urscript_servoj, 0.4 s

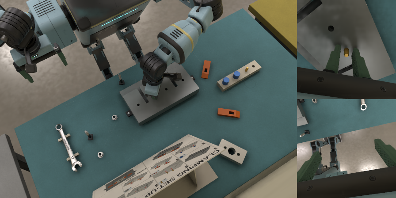R joints 32 127 37 111 138 -103 40, 343 -336 296, 0 0 -100, 0 -100 0, 110. L joints 138 7 -101 87 -73 83 -58, 496 -26 51, 0 0 -100, 70 -71 0, 24. Torso joints 331. Base. Camera 928 -245 1002, -40 17 -90, 51 86 -6
servoj([0.5509, 2.2081, 0.6382, 1.9452, 2.4091, -1.7917, 0.6938]) # right
rq_move(0) # right
servoj([2.4136, 0.1295, -1.7558, 1.5152, -1.2804, 1.4426, -1.0197]) # left
rq_move(200) # left
set_torso([0.331])
set_base([0.000, 0.000, 0.0000])

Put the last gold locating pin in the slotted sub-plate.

servoj([0.5502, 2.2097, 0.6388, 1.9454, 2.4099, -1.7907, 0.6943]) # right
servoj([2.4610, 0.1981, -1.7298, 1.5300, -1.2429, 1.4939, -1.0672]) # left
set_base([0.000, 0.000, -0.0001])
